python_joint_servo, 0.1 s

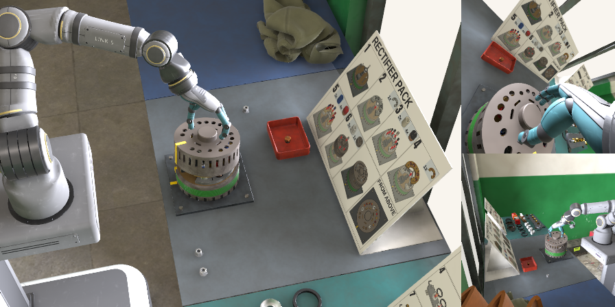R joints 88 -52 79 116 33 47 11, 456 18 155, -11 -17 -98, 85 -53 0, 63, tips 12 2 104, 20 78 105, 6 77 105. Torso joints 495. Base. Camera 315 -1001 1279, 12 64 -76, 98 -21 -2
arm.servo_j([1.538, -0.914, 1.380, 2.024, 0.579, 0.827, 0.199])
arm.gripper.move(0.063)
arm.move_thumb(0.012, 0.002, 0.104)
arm.move_index(0.020, 0.078, 0.105)
arm.move_middle(0.006, 0.077, 0.105)
torso.move(0.495)
base.move(0.000, 0.000, 0.000)

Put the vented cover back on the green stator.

arm.servo_j([1.541, -0.913, 1.393, 2.039, 0.585, 0.806, 0.198])
arm.move_middle(0.005, 0.078, 0.105)
